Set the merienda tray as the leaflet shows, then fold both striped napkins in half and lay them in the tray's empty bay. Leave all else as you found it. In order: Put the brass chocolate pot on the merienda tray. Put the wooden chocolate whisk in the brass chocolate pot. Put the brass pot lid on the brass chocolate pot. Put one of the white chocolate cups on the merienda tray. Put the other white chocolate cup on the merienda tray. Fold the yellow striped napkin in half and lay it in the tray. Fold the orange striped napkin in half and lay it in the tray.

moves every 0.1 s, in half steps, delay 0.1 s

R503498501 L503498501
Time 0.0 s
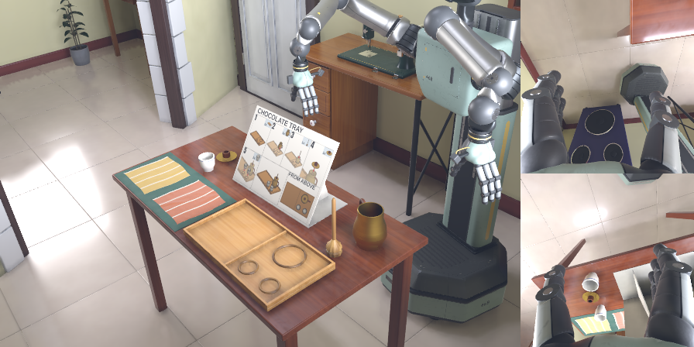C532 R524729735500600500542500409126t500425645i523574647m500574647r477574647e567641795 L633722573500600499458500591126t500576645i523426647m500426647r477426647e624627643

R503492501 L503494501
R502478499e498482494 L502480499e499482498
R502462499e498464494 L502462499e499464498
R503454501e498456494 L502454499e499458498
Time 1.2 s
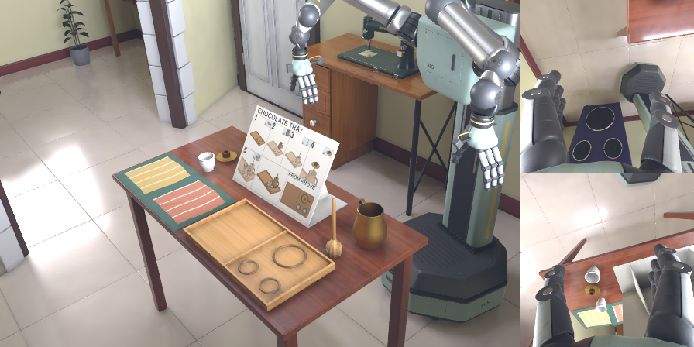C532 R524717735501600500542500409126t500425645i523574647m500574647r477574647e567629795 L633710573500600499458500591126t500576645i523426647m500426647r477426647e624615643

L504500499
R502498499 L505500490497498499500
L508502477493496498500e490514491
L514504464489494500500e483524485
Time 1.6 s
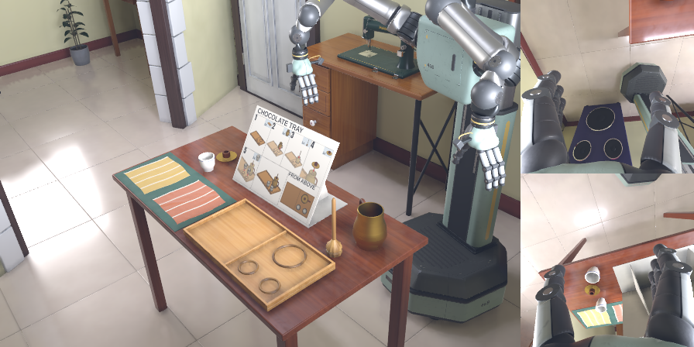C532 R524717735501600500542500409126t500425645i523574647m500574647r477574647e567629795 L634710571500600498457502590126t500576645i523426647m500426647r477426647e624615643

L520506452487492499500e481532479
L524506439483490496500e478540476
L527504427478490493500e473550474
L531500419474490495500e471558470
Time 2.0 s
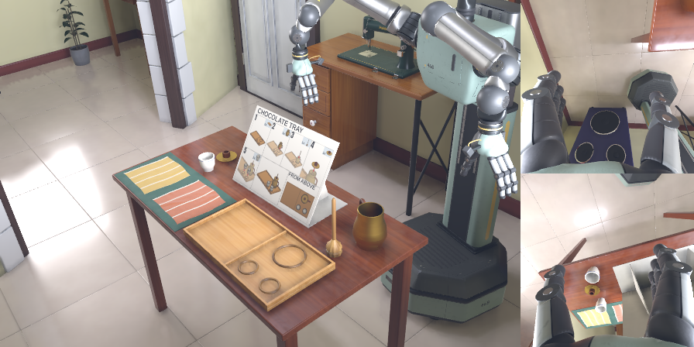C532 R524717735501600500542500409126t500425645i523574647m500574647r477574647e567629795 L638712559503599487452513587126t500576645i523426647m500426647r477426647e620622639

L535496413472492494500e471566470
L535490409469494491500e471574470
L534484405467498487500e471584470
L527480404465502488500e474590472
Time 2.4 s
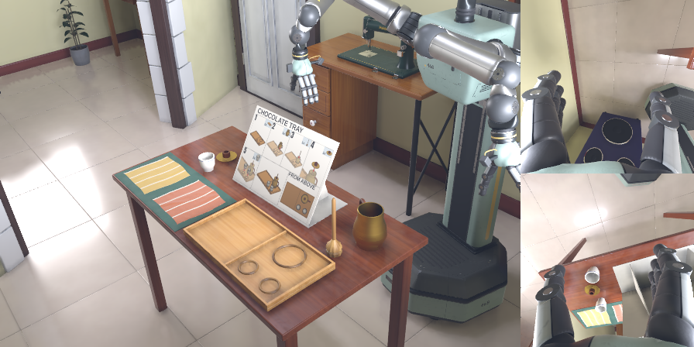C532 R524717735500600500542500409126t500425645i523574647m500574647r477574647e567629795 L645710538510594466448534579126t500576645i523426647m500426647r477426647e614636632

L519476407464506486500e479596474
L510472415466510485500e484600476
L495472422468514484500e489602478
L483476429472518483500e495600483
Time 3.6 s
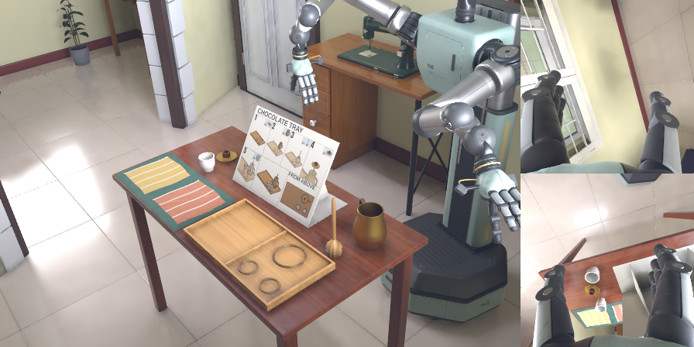C532 R524717735501600500542500409126t500425645i523574647m500574647r477574647e567629795 L627707500509561422499579562126t500576645i523426647m500426647r477426647e614695620

L467532502500518489500e517544500
L475526503502512493500e513532501
L483520505502508495500e511520500
L493510503
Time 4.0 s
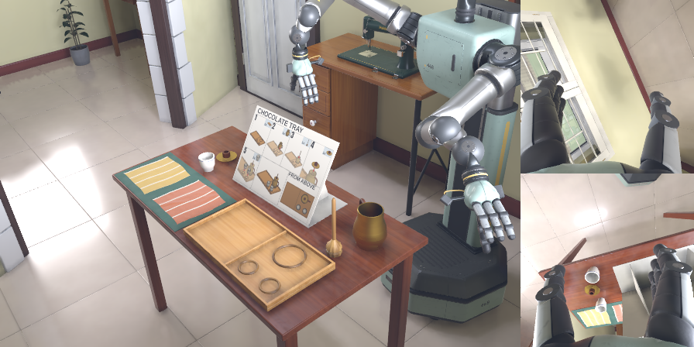C532 R524717735501600500542500409126t500425645i523574647m500574647r477574647e567629795 L619714500505561421512578562126t500576645i523426647m500426647r477426647e618705620

L501502502500502500500
hold
hold
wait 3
L503496501
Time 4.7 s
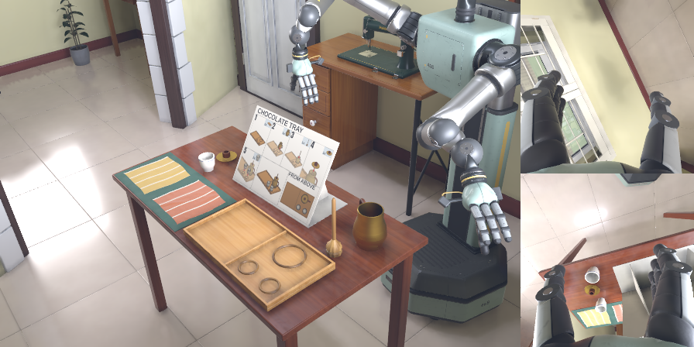C532 R524717735501600500542500409126t500425645i523574647m500574647r477574647e567629795 L618715500504562421514578561126t500576645i523426647m500426647r477426647e619706621

L503494503
hold
L503498501
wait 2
L505492496498500501500
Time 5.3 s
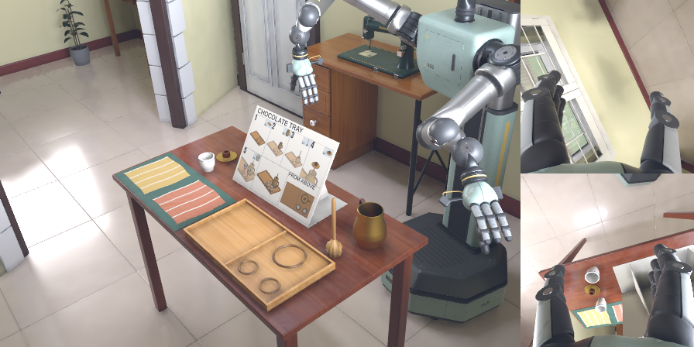C532 R524717735501600500542500409126t500425645i523574647m500574647r477574647e567629795 L619714500504562421514578561126t500576645i523426647m500426647r477426647e619706621

L512480487494500500500e509508490
L521462477487500499500e519514482
L527444466480500497500e528520474
L531426458475500497500e536520467
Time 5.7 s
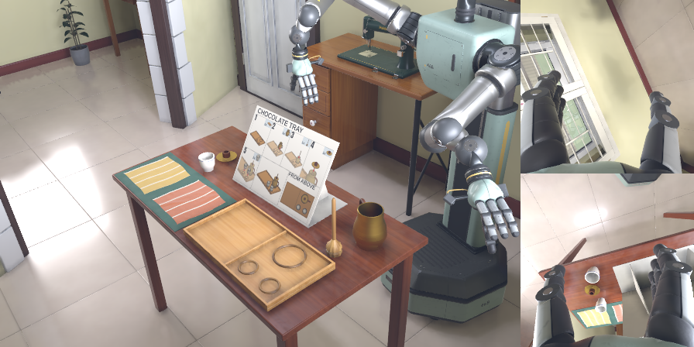C532 R524717735501600500542500409126t500425645i523574647m500574647r477574647e567629795 L621708496505556417514582556126t500576645i523426647m500426647r477426647e621708618

L530414456473504496500e546522458
L525402458469508493500e555524455
L514396464468512489500e564526454
L500396472467516483500e575526449
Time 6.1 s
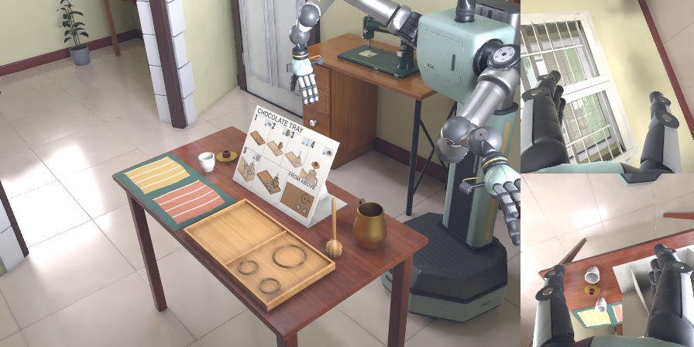C532 R524717735501600500542500409126t500425645i523574647m500574647r477574647e567629795 L627688486504536407520591536126t500576645i523426647m500426647r477426647e631712609

L483408485472518479500e582524451
L468422495475520473500e588518451
L455446507481524469500e594514455
L446476515488524464500e597508458
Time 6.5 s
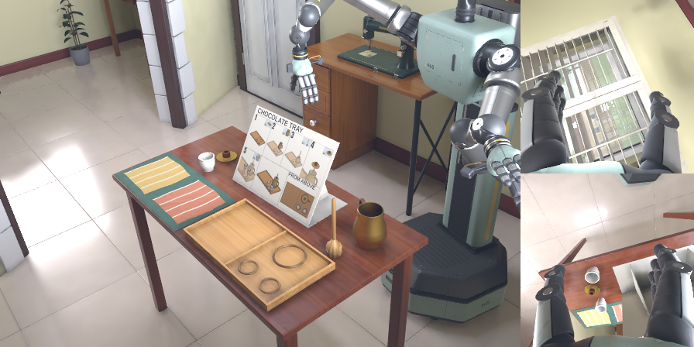C532 R524717735501600500542500409126t500425645i523574647m500574647r477574647e567629795 L623671483497519402536592516126t500576645i523426647m500426647r477426647e649717598

L443508520492522458500e598500460
L449538522500518455500e594492466
L462564523503514454500e592486471
L480582521506508455500e583480476
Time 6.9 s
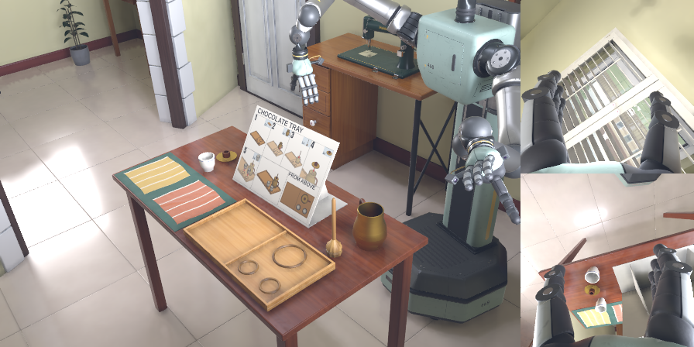C532 R524717735501600500542500409126t500425645i523574647m500574647r477574647e567629795 L609674488487517402568574504126t500576645i523426647m500426647r477426647e670716589

L498592518509504456500e574476480
L515590516509500458500e563476484
L525586514508496460500e553474488
L534576510507494467500e543474490
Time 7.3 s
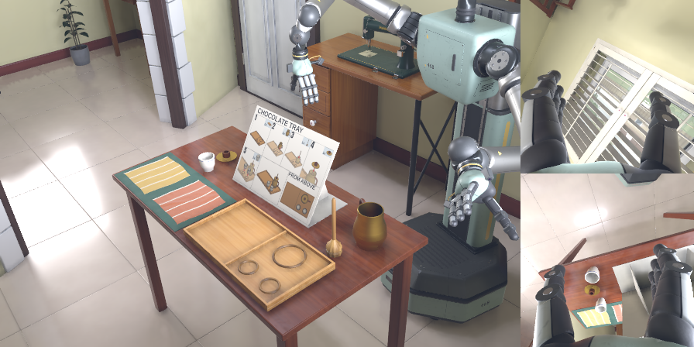C532 R524717735501600500542500409126t500425645i523574647m500574647r477574647e567629795 L610695491493526404588546506126t500576645i523426647m500426647r477426647e688711584

L535560508505494474500e534480493
L531544507505496479500e524486495
L524526506503496486500
L515512505502498493500
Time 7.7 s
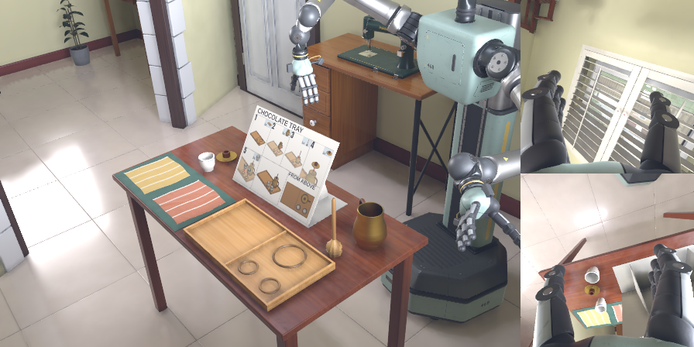C532 R524717735501600500542500409126t500425645i523574647m500574647r477574647e567629795 L616708492502529404595528511126t500576645i523426647m500426647r477426647e697706582

hold
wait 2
L501498502
hold
L497494503500502500500
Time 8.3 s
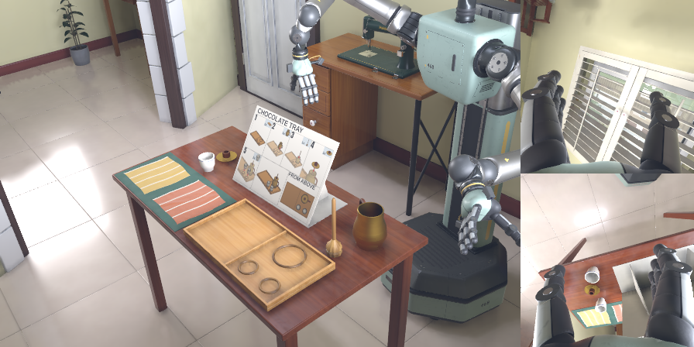C532 R524717735500600500542500409126t500425645i523574647m500574647r477574647e567629795 L617709492503530405596527512126t500576645i523426647m500426647r477426647e698705582

L486490503497506499500
L472486505495510498500
L460482507494514496500e486486492
L448476510493518494500e484484491
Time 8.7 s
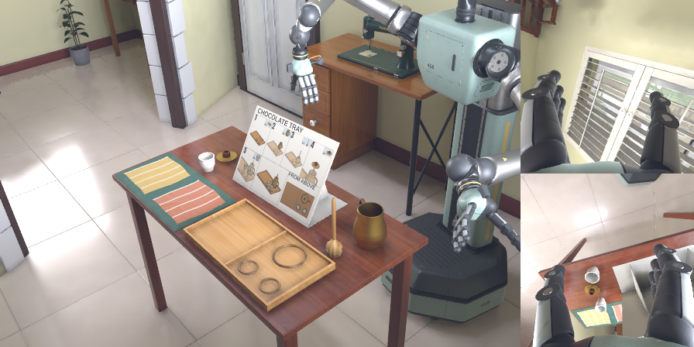C532 R524717735500600500542500409126t500425645i523574647m500574647r477574647e567629795 L612707493498527404597526506126t500576645i523426647m500426647r477426647e697705582

L438472511491522493500e482484492
L427472516491528493500e477488492
L416470522490532491500e478486493
L410472529489534489500e477478492
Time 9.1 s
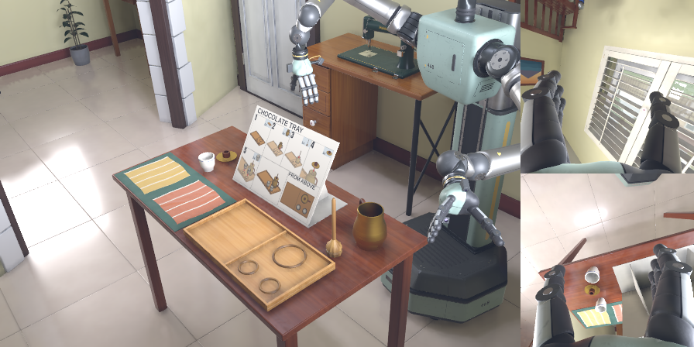C532 R524717735500600500542500409126t500425645i523574647m500574647r477574647e567629795 L597701495482521404597520486126t500576645i523426647m500426647r477426647e694701580

L406472534491538488500e477474490
L404474540490540487500e477472492
L408480545492542486500e477470492
L412484549493544483500e479466491
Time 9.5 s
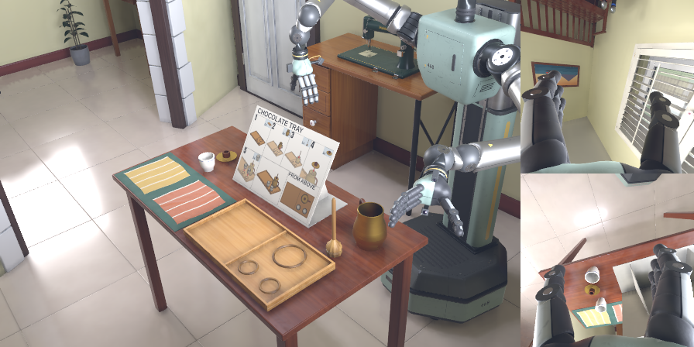C532 R524717735500600500542500409126t500425645i523574647m500574647r477574647e567629795 L575696504458516411591508458126t500576645i523426647m500426647r477426647e689695578

L420492555497544482500e482466492
L429500560500542478500e480462493
L440508560502542478500e484458493
L454514559504540477500e487458494
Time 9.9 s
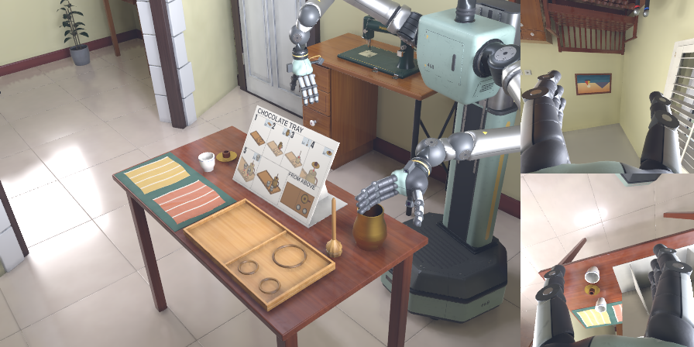C532 R524717735500600500542500409126t500425645i523574647m500574647r477574647e567629795 L557695517434522428573494432126t500576645i523426647m500426647r477426647e685688576

L472522556507536474500e490462495
L486528553511534472500e494462496
L501530547513530473500e493460498
L516530541515524473500e493456498
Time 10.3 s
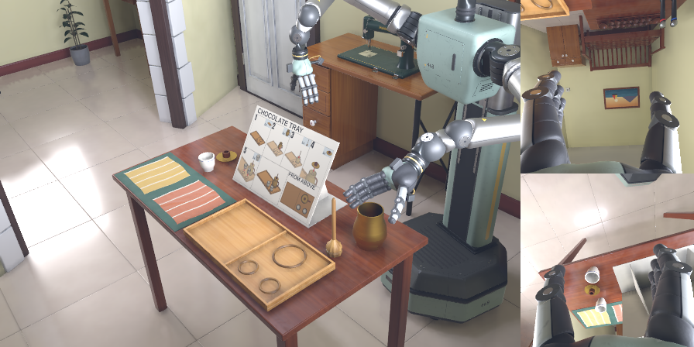C532 R524717735501600500542500409126t500425645i523574647m500574647r477574647e567629795 L551701529424539449550485415126t500576645i523426647m500426647r477426647e684679575

Re500506494 L529532536516520470500e496460500
L538528532517518472500e498464501
L543526528520514473500e496462501
L550524523520508473500e499470503
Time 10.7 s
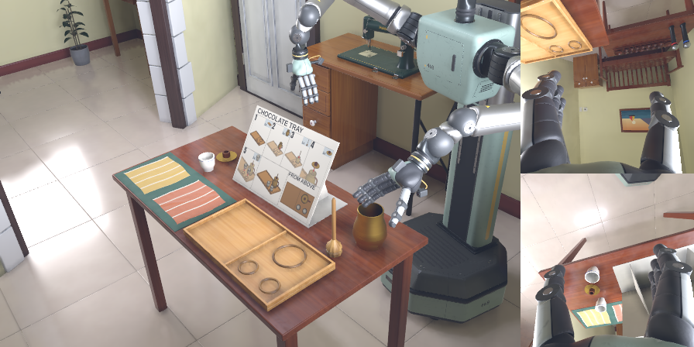C532 R524717735500600500542500409126t500425645i523574647m500574647r477574647e567629795 L558709537428560466533486407126t500576645i523426647m500426647r477426647e685670575

L552520523518506476500e501476502
L555518519517504478500e501476502
L551514516516502481500e499474503
L547508516515500483500e499478503
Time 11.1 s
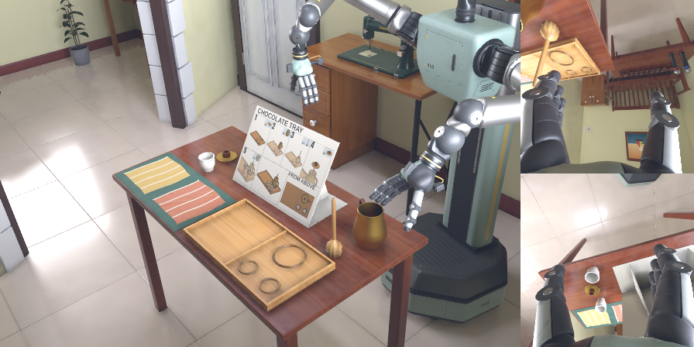C532 R524717735501600500542500409126t500425645i523574647m500574647r477574647e567629795 L568714540438574476528492404126t500576645i523426647m500426647r477426647e687664575

L542506514514500486500e496484501
L534504510510500487500e496488501
L527502509507500491500e496490501
L516500507506500493500e496492501
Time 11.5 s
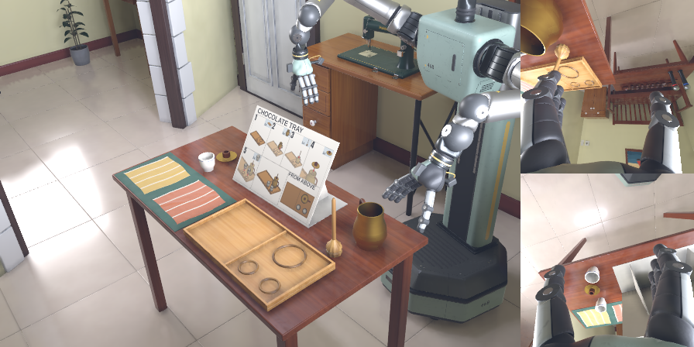C532 R524717735500600500542500409126t500425645i523574647m500574647r477574647e567629795 L578716542447583483528498404126t500576645i523426647m500426647r477426647e689660576

L508500505
hold
hold
hold
R502492510498486501500 L508496520503494497500t500499500i500501500m500501500r500501500
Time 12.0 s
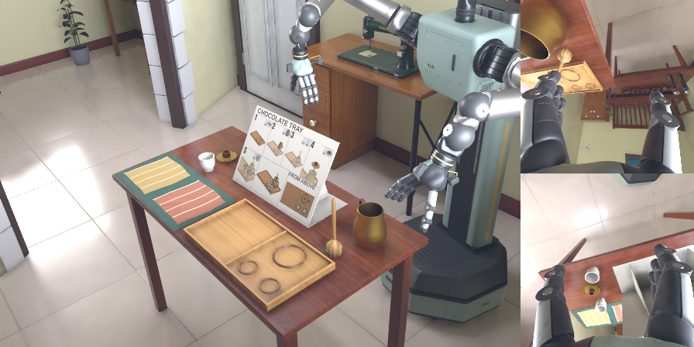C532 R524717735501600500542500409126t500425645i523574647m500574647r477574647e567629795 L580716543449585485528500404126t500576645i523426647m500426647r477426647e689659576

R503482518495470504500 L514496542505486492500t500498500i500502500m500502500r500502500
R502476527493458505500 L522494569510480487500t500497502i500502501m500502501r500502501
R502472533493452505500 L528494588512476482500t500489504i500505502m500505502r500505502
R502470533493450505500 L529496596515472479500t500497500i500503500m500503500r500503500e476472505
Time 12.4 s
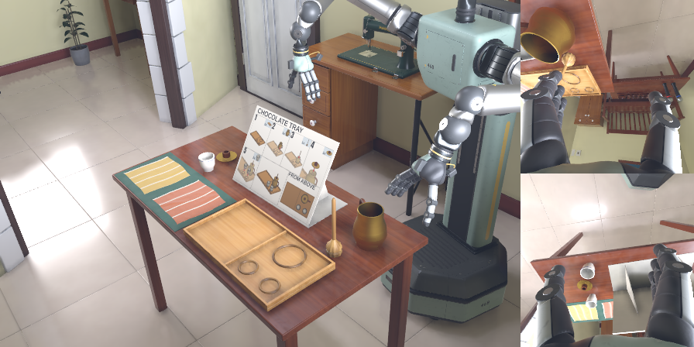C532 R524714738499600497559498419126t500425645i523574647m500574647r477574647e569629800 L583716551455588485536502407126t500574645i523428647m500428647r477428647e689659576

R502472532491450505500 L528496599517470478500t500497501i500502500m500502500r500502500e469454510
R501472530491448505500 L530496600517470478500t500488503i500506502m500506502r500506502e465446514
R502470532493448505500 L533496601517472478500t500502498i500500499m500500499r500500499e464440518
R503470531494448507500 L533496601517472478500t500502498i500502499m500502499r500502499e464434523
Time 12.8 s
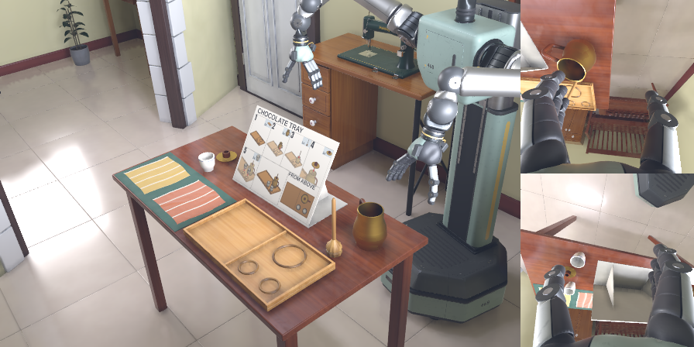C532 R524708745497599490585497448126t500425645i523574647m500574647r477574647e575628810 L591716572473595487557505418118t500568648i523432648m500432648r477432648e684650578

R503472529493450505500 L533496596517472478500t500504496i500500498m500500498r500500498e463436525
R501474525493456505500 L533496596517472478500t500500498i500502499m500502499r500502499e464438529
R501480519495468504500 L530496589515472479500t500497499i500504500m500504500r500504500e465454525
R502490510499482503500 L523496570513478484500t500496500i500501500m500501500r500501500e471470520
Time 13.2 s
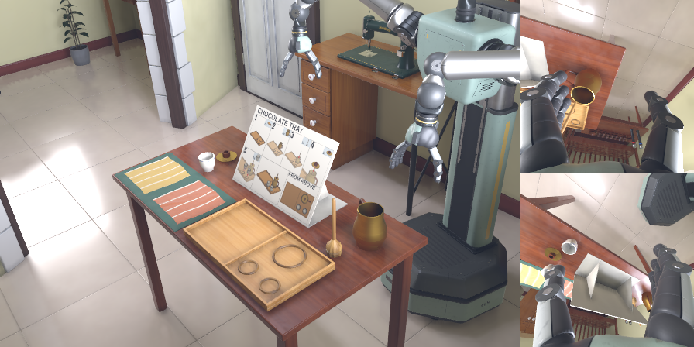C532 R524702750498599484598499480126t500425645i523574647m500574647r477574647e579628816 L598716590488599493572504431116t500568646i523434647m500434647r477434647e678637583

L517498549511486489500t500490502i500505501m500505501r500505501e481474516
R504498499500500500500 L509500524506494493500t500501500i500501500m500501500r500501500
L505500507t500501500
Lt500490501i500505501m500505501r500505501
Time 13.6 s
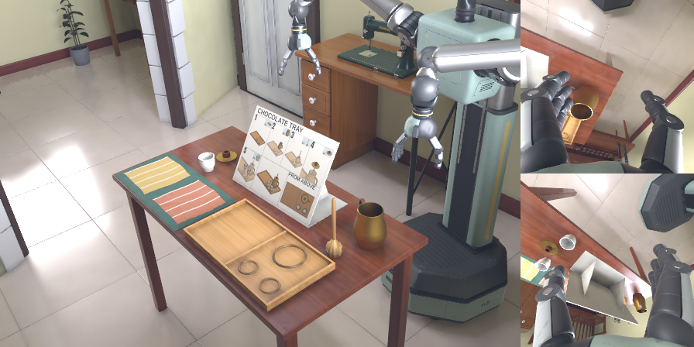C532 R524700752498598483600500491126t500425645i523574647m500574647r477574647e580628817 L603716604500600499582500443106t500562646i523438647m500438647r477438647e674631586

Lt500501499i500500499m500500499r500500499
Lt500496500i500502500m500502500r500502500
Lt500505498i500498499m500498499r500498499
R503498501
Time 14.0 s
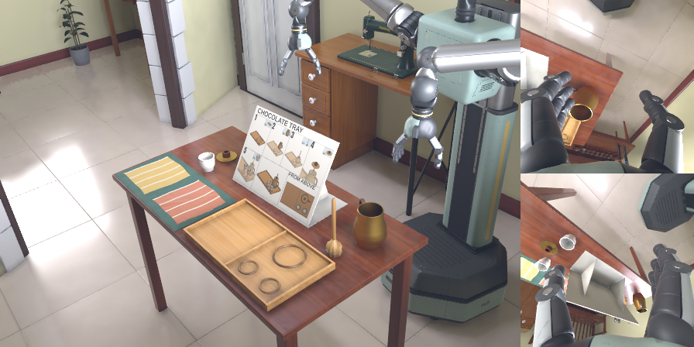C532 R524700752498598483600500491126t500425645i523574647m500574647r477574647e580628817 L603716604500600500582500442104t500561646i523439647m500439647r477439647e674631586

R504496500
Li500499500m500499500r500499500
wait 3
B502500501
B508498504
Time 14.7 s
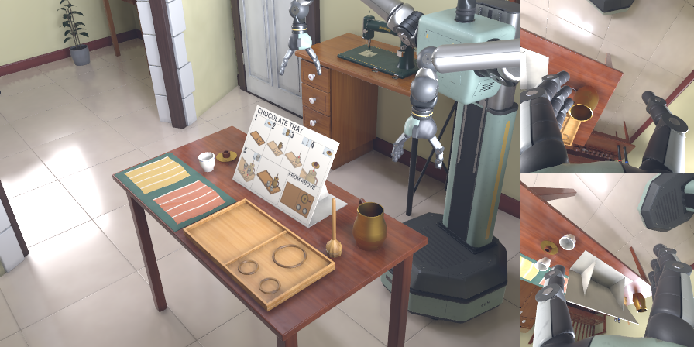C532 R524700752498598483600500491126t500425645i523574647m500574647r477574647e580628817 L603716604500600500582500442108t500564645i523438647m500438647r477438647e674631586

B518496508
B527494512
B535493515
B542491519
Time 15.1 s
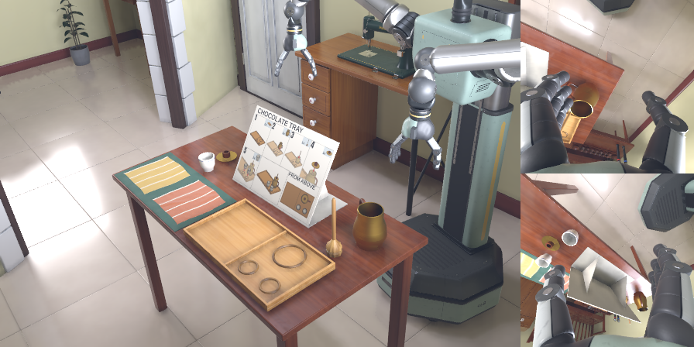C532 R517700747498598482600500493126t500425645i523574647m500574647r477574647e570628813 L599716601500600500583500444108t500564645i523438647m500438647r477438647e670631585

B548490521
R503498501 B551490522
B554490524
B555490525
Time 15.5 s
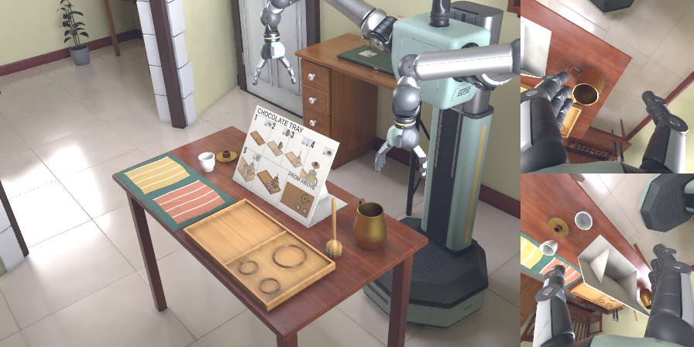C532 R498700734500598483600500498126t500425645i523574647m500574647r477574647e545628801 L588716592500600500586500449108t500564645i523438647m500438647r477438647e658631579

B553490524
B551490523
B546490521
B540491518
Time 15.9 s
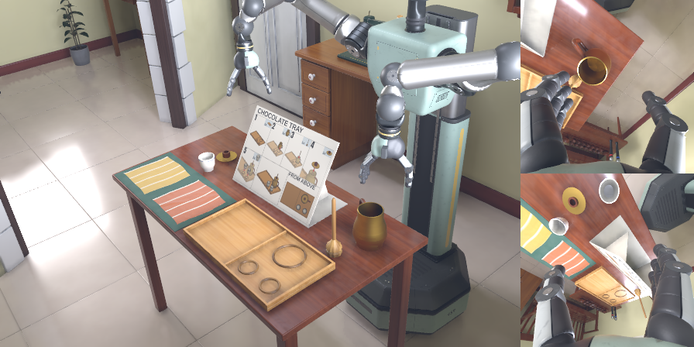C532 R471700712501598483600500507126t500425645i523574647m500574647r477574647e516628785 L572716578500600500590500456108t500564645i523438647m500438647r477438647e646631572

B533493515
B526495511
B517497508
B508498504
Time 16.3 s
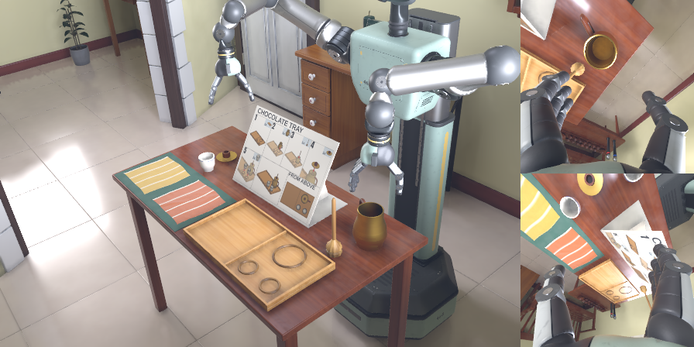C532 R457700699502598483599500511126t500425645i523574647m500574647r477574647e499628774 L564716570500600500592500460108t500564645i523438647m500438647r477438647e638631567

hold
hold
hold
hold
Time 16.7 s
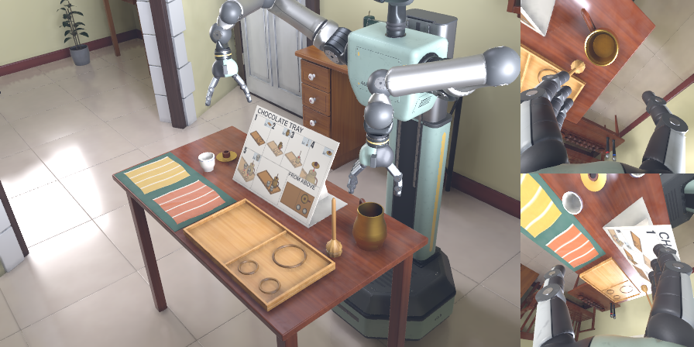C532 R456700697502598482599500512126t500425645i523574647m500574647r477574647e496628772 L564716569500600500592500461108t500564645i523438647m500438647r477438647e637631566

hold
hold
hold
hold
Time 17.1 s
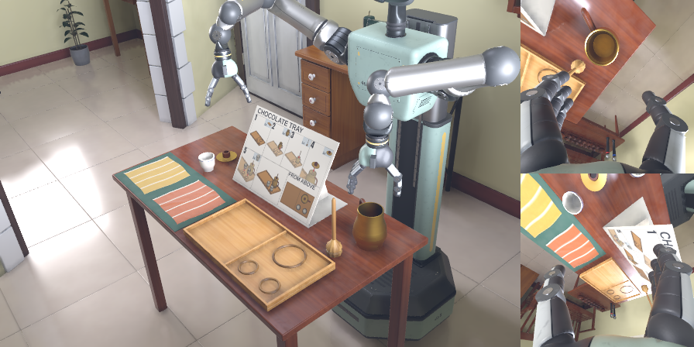C532 R455700697502598483599500512126t500425645i523574647m500574647r477574647e496628772 L563716568500600500592500461108t500564645i523438647m500438647r477438647e637631566

L504512509
L504530520
L506550532
L509564539
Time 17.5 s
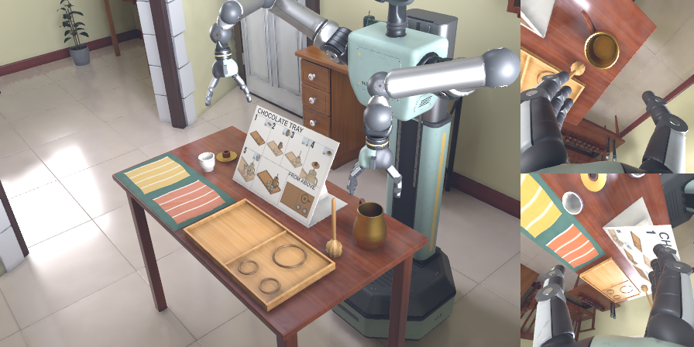C532 R455700697502598483599500512126t500425645i523574647m500574647r477574647e496628772 L564720571500600500592500461108t500564645i523438647m500438647r477438647e637633566

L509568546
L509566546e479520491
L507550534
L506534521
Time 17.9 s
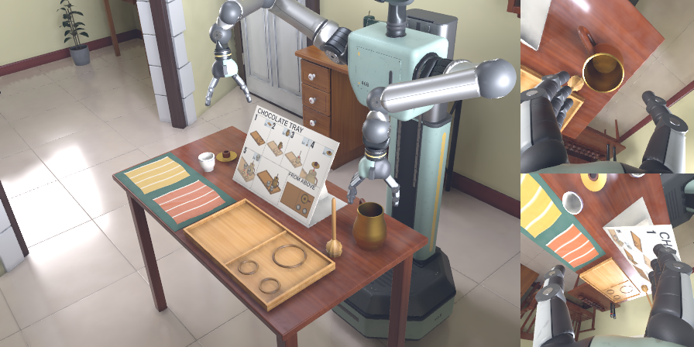C532 R455700697502598483599500512126t500425645i523574647m500574647r477574647e496628772 L565734580500600500592500461108t500564645i523438647m500438647r477438647e634638563

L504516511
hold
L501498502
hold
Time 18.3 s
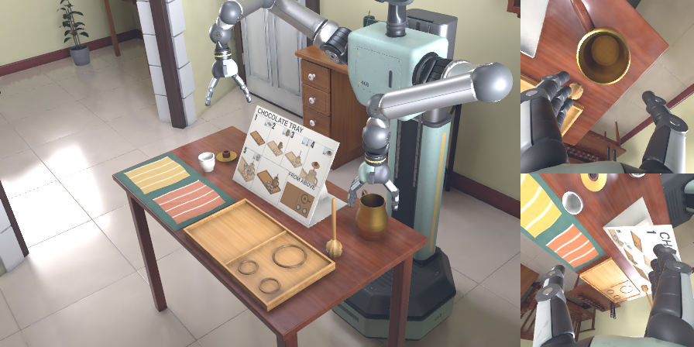C532 R455700697502598483599500512126t500425645i523574647m500574647r477574647e496628772 L566739583500600500592500461108t500564645i523438647m500438647r477438647e632640562

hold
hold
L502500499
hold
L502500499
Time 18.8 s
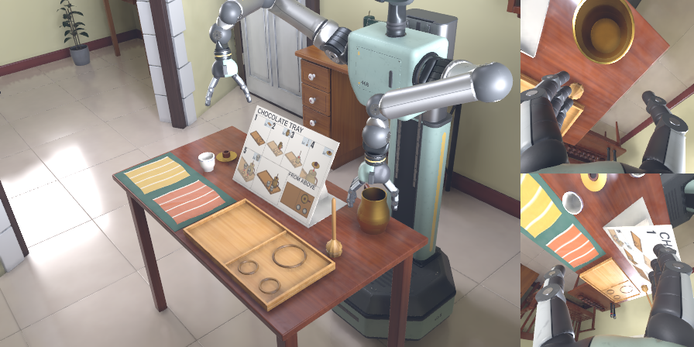C532 R455700697502598483599500512126t500425645i523574647m500574647r477574647e496628772 L566739583500600500592500461108t500564645i523438647m500438647r477438647e632640562

hold
hold
L506492515
L510486531
L513478551
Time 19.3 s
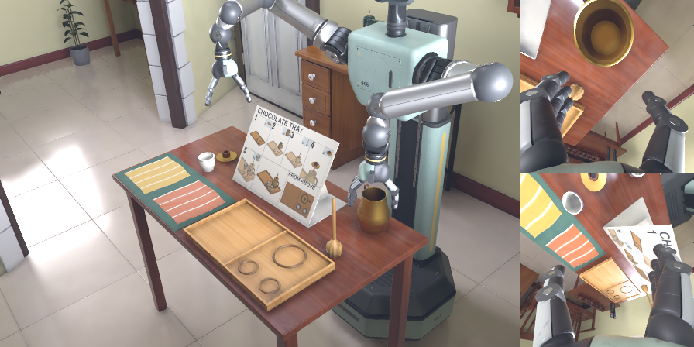C532 R455700697502598483599500512126t500425645i523574647m500574647r477574647e496628772 L566739584500600500592500461108t500564645i523438647m500438647r477438647e632640562

L517474566
L519482572
L518496568e476484509
L513512544
